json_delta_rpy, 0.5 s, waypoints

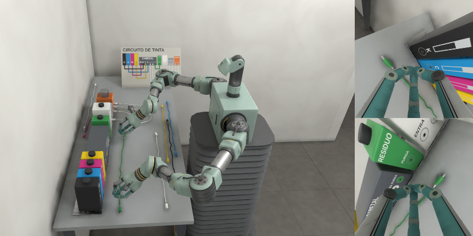R 602 -171 71, 71 0 -71, -71 0 -71, 0, tips 0 -7 147, 6 3 147, -5 3 148. L 604 310 71, 70 0 -71, 71 0 70, 0, tips 0 7 146, 6 -3 146, -6 -3 147. Base. Camera 475 1329 1181, -11 -82 -56, -99 10 4

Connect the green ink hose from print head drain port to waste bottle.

{"right": {"position": {"x": -1.3, "y": 0.4, "z": 4.4}, "rotation": {"roll": -0.1, "pitch": 0.5, "yaw": -8.8}, "grip": 0.02, "thumb": {"thumb_x": 0.0, "thumb_y": -8.0, "thumb_z": -1.0}, "index": {"index_x": 7.0, "index_y": 4.0, "index_z": -2.0}, "middle": {"middle_x": -7.0, "middle_y": 4.0, "middle_z": -2.0}}, "left": {"position": {"x": -0.8, "y": 1.1, "z": 3.3}, "rotation": {"roll": 0.0, "pitch": 0.5, "yaw": 9.0}, "grip": 0.03, "thumb": {"thumb_x": 0.0, "thumb_y": 9.0, "thumb_z": -1.0}, "index": {"index_x": 7.0, "index_y": -4.0, "index_z": -1.0}, "middle": {"middle_x": -7.0, "middle_y": -4.0, "middle_z": -1.0}}, "base": {"forward": 0.0, "left": -0.1, "turn_left": 0.0}}
